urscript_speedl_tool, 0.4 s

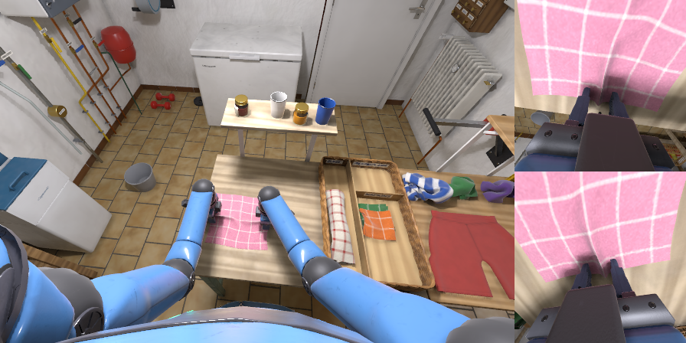R 40 905 386, 0 100 0, 10 0 100, 38. L -192 905 416, 0 100 0, -10 0 -99, 38. Base. Head 6 54. Camera 918, 0 81 59, 100 0 0

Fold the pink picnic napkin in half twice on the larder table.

speedl(in_tool([-0.001, 0.000, 0.000, 0.00, 0.00, 0.00]), a=5) # right
rq_move(190) # right
speedl(in_tool([0.000, -0.001, 0.001, 0.00, 0.00, 0.00]), a=5) # left
rq_move(181) # left
set_base([0.000, 0.000, 0.000])
set_head([0.00, 0.00])
